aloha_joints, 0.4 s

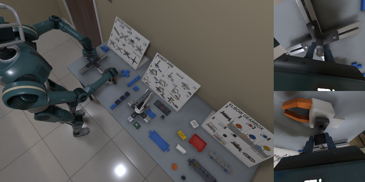R joints 43 -8 -29 47 -131 88 90, 493 60 34, -24 53 -82, -91 -41 0, 38. L joints 59 51 -79 107 -113 83 136, 415 226 85, 0 1 -100, 99 -16 0, 29. Torso joints 468. Base. Camera 438 -701 1158, 20 41 -89, 93 -35 5
[1.025, 0.894, -1.372, 1.870, -1.965, 1.453, 2.376, 0.26, 0.748, -0.137, -0.498, 0.818, -2.286, 1.533, 1.578, 0.34, 0.468, 0.000, 0.000, 0.000]

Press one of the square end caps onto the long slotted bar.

[1.027, 0.893, -1.372, 1.869, -1.960, 1.458, 2.375, 0.14, 0.746, -0.139, -0.503, 0.785, -2.286, 1.503, 1.555, 0.25, 0.468, 0.000, 0.000, 0.000]
